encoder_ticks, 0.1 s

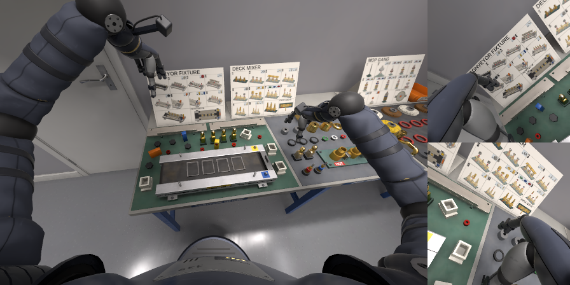R joints 36 56 -24 109 50 -82 31, 554 -334 176, -1 3 -100, 100 -1 -1, 96, tips 15 -12 123, 24 105 124, 6 106 125, -10 40 66, -21 39 60. L joints 89 41 -59 101 63 -98 51, 582 186 364, 0 0 -100, -100 0 0, 96, tips 15 12 123, 24 -105 124, 6 -106 125, -10 -40 66, -21 -39 60. Torso joints 698. Base. Head 0 50. Camera 127 0 602, 64 0 -77, 0 -100 0
2462,2680,1775,3293,2622,1116,2401,96,15,-12,123,24,105,124,6,106,125,-10,40,66,-21,39,60,3066,2512,1371,3195,2770,928,2623,96,15,12,123,24,-105,124,6,-106,125,-10,-40,66,-21,-39,60,698,0,0,2048,2048,2618

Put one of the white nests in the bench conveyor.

2492,2633,1744,3287,2589,1102,2389,96,15,-12,123,24,106,124,5,106,125,-10,40,66,-21,39,60,3066,2511,1372,3195,2770,928,2623,96,15,12,123,24,-105,124,6,-106,125,-10,-40,66,-21,-39,60,698,0,0,2048,2048,2618
